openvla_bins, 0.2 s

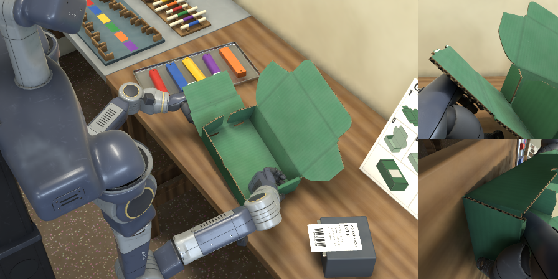R 177 136 1608, 64 14 75, -58 -55 60, 3, tips 17 38 123, 17 57 124, 5 54 124, -12 51 119, -27 55 109. L 15 -51 1725, 72 69 10, -68 73 -7, 40, tips 15 -20 124, 21 -74 125, 4 -75 125, -12 -75 122, -27 -77 110. Base. Camera 1259, -3 -71 -70

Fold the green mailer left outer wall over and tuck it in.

128 128 128 126 128 128 0 128 128 128 128 128 128 128 128 128 128 128 128 128 128 128 138 131 125 140 131 125 106 128 128 128 128 128 128 128 128 128 128 128 128 128 128 128 128 128 128
